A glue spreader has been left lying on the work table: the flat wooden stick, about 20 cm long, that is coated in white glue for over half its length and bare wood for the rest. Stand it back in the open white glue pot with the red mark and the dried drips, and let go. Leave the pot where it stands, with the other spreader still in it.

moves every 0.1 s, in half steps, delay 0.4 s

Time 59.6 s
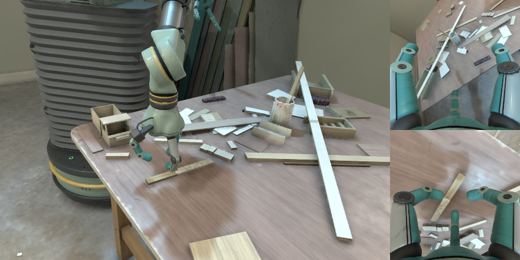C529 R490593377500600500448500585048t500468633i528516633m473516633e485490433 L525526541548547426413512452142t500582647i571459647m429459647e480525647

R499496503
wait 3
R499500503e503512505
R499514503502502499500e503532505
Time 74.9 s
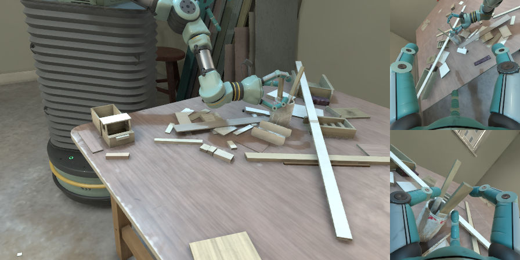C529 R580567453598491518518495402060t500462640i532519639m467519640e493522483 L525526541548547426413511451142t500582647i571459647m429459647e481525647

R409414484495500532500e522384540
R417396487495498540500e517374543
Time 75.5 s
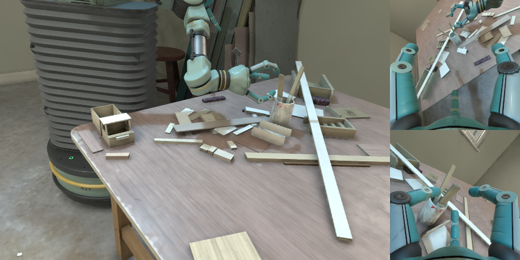C529 R565557450598505518518495402060t500462640i532519639m467519640e497503490 L525526541548547426413511452142t500582647i571459647m429459647e480525647

hold
hold
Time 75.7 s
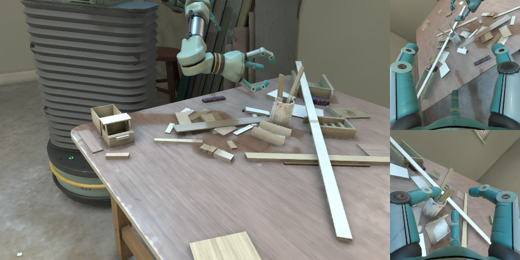C529 R559549449597516518519495402060t500462640i533519639m467519640e498494494 L525526541548547426413511452142t500582647i571459647m429459647e480525647

hold
hold
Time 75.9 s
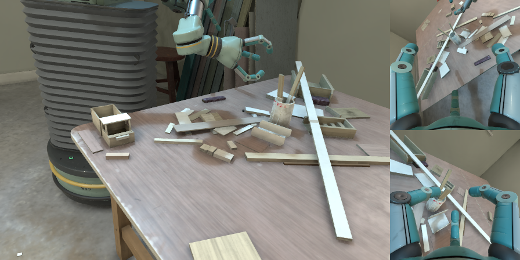C529 R556543448595525518519495402060t500462640i533519639m467519640e497489496 L525526541548547426413512451142t500582647i571459647m429459647e480525647

hold
hold
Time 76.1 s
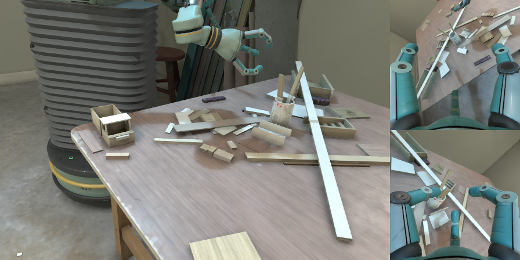C529 R555542448594528517520495402060t500462640i533519639m467519640e497488497 L525526541548547426413511452142t500582647i571459647m429459647e480525647

hold
hold
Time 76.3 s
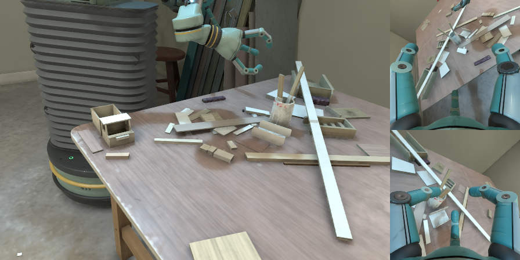C529 R555542448594528517520495402060t500462640i533519639m467519640e497488497 L525526541548547426413511451142t500582647i571459647m429459647e480525647

hold
hold
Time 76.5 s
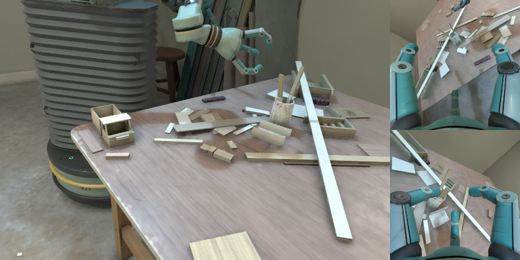C529 R555542448594528517520495402060t500462640i533519639m467519640e497488497 L525526541548547426413511452142t500582647i571459647m429459647e480525647

hold
hold
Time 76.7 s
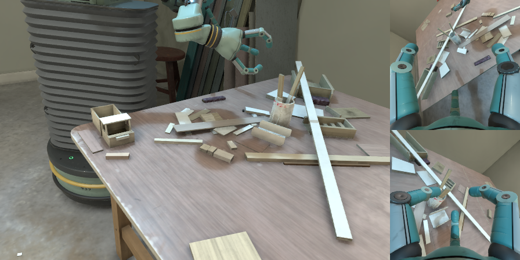C529 R555542448594528517520495402060t500462640i533519639m467519640e497488497 L525526541548547426413511452142t500582647i571459647m429459647e480525647

hold
hold
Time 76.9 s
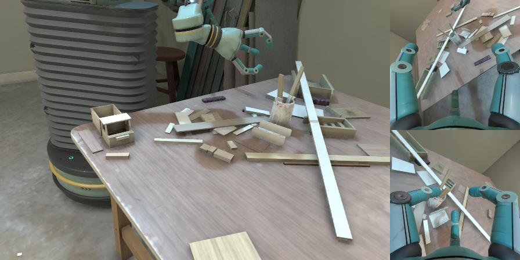C529 R555542448594528517520495402060t500462640i533519639m467519640e497488497 L525526541548547426413511452142t500582647i571459647m429459647e480525647

done
